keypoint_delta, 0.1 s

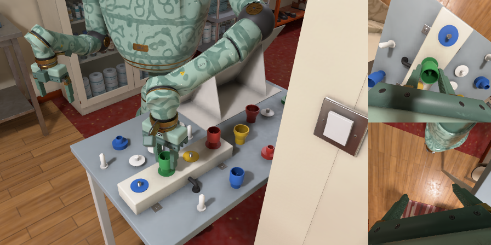R -453 591 960, 0 100 0, 94 0 -35, 110. L -51 592 627, 0 100 0, -83 0 56, 39. Base. Camera 675, 0 60 80, 100 1 0

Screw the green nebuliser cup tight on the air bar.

R500500500 L500500499526501508477501491 B500500500
